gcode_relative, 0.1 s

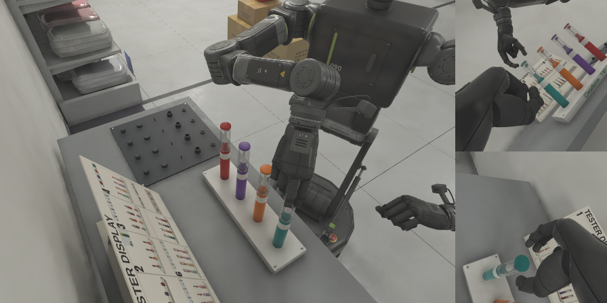R 536 65 259, 0 -1 -100, 94 33 0, 48, tips 15 16 125, 24 78 126, 7 79 126, -10 40 66, -21 39 60. L 388 250 117, 55 -57 -61, -25 58 -77, 0, tips 35 -65 102, 21 -42 64, 6 -40 64, -10 -38 59, -22 -37 55. Base. Camera 916 159 741, -57 -40 -72, -59 80 2

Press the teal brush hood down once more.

T1 G91 G1 X-8.9 Y-8.2 Z7.5 A0.0 B0.0 C0.0 S53.0
T1 M100 (thumb) 0.0 -3.1 0.0
T1 M100 (index) 0.0 2.7 0.0
T1 M100 (middle) 0.0 2.7 0.0
